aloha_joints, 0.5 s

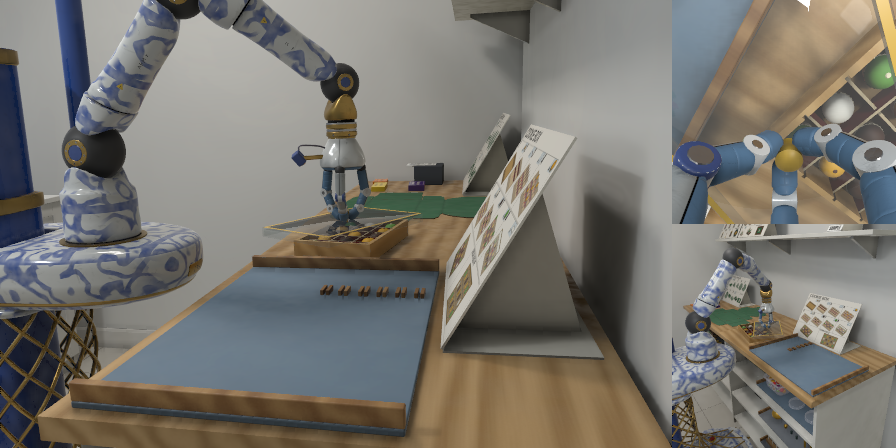R joints 5 31 26 100 -17 53 -63, 514 120 102, 0 -1 -100, -3 100 -1, 10, tips 0 -10 146, 12 8 146, -12 7 146. Torso joints 505. Base. Camera 729 -1019 307, -20 96 -19, 98 19 -4
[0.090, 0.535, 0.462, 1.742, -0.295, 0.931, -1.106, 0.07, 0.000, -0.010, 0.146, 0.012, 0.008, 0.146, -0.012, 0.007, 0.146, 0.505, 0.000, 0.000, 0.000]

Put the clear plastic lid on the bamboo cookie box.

[-0.070, 0.623, 0.512, 1.615, -0.355, 0.995, -1.126, 0.00, 0.000, 0.006, 0.137, -0.008, -0.002, 0.133, 0.008, -0.002, 0.134, 0.505, 0.000, 0.000, 0.000]
